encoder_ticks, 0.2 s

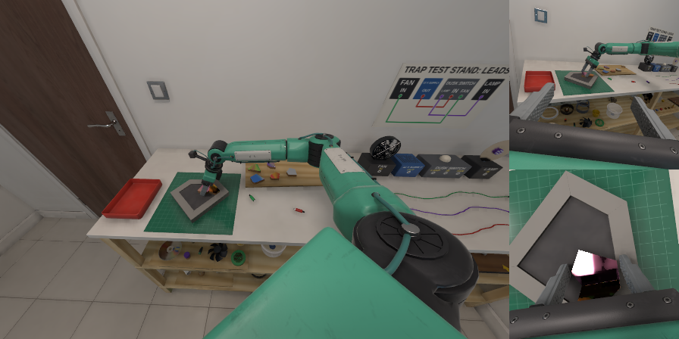R joints 73 45 -84 92 -99 58 -8, 676 -194 893, 26 34 -90, 80 -60 0, 71. L joints -12 34 51 125 127 -87 137, 364 393 1134, 43 -90 -7, -90 -43 2, 110. Torso joints 655. Base. Head -37 41. Camera 121 -51 1454, 60 -46 -66, -61 -79 0
2873,2562,1090,3092,919,2712,1959,71,1915,2437,2628,3470,3492,1060,3601,110,655,0,0,2048,1622,2514

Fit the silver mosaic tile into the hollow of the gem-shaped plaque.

2880,2564,1093,3098,922,2720,1963,71,1915,2437,2628,3470,3492,1059,3601,110,655,0,0,2048,1623,2514
